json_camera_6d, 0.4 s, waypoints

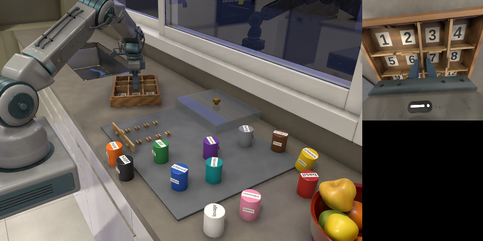R -201 -157 1428, 0 89 46, -13 -46 88, 19. Base. Camera 563, 0 -89 -46
{"arm": {"position": [-0.201, -0.157, 1.428], "rotation": [-0.992, 0.058, -0.114, -0.128, -0.460, 0.879], "gripper": 0.019}, "base": [0.000, 0.000, 0.000]}

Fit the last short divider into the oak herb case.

{"arm": {"position": [-0.200, -0.190, 1.354], "rotation": [-1.000, 0.000, 0.001, 0.001, -0.464, 0.886], "gripper": 0.019}, "base": [0.000, 0.000, 0.001]}
